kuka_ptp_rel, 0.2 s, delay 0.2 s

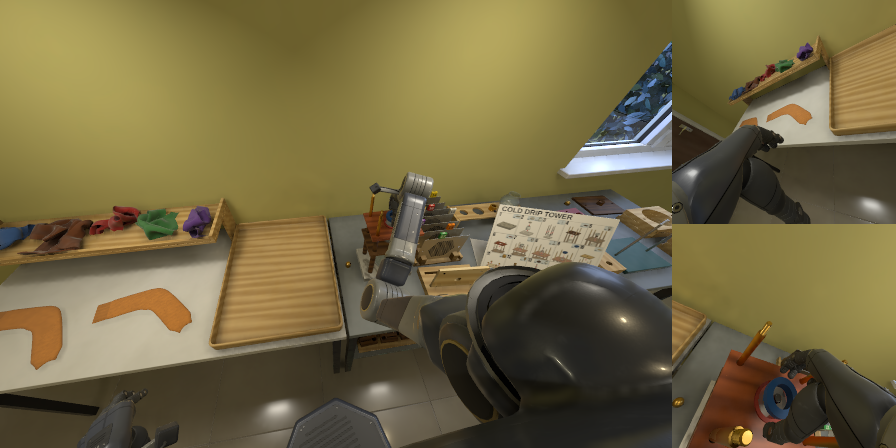R joints 10 39 33 81 -15 -77 -10, 543 -478 306, 0 1 -100, 82 -57 0, 72, tips 15 3 124, 24 90 126, 6 90 125, -10 40 66, -21 39 59. L joints 69 -40 -16 133 22 -62 -48, 298 296 254, 12 4 -99, -95 -28 -13, 96, tips 15 12 123, 21 -106 124, 4 -106 125, -13 -107 122, -28 -104 102. Torso joints 760. Base. Head -26 46. Camera 106 -36 863, 63 -30 -72, -44 -90 0

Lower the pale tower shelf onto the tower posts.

R: PTP_REL {A1 0.14, A2 4.71, A3 0.11, A4 2.14, A5 -2.23, A6 -5.95, A7 -1.64}
R: GRIP(72.4)
L: PTP_REL {A1 -0.03, A2 -0.05, A3 0.10, A4 -0.23, A5 0.14, A6 0.24, A7 -0.17}
SET_torso({t1 1.3})
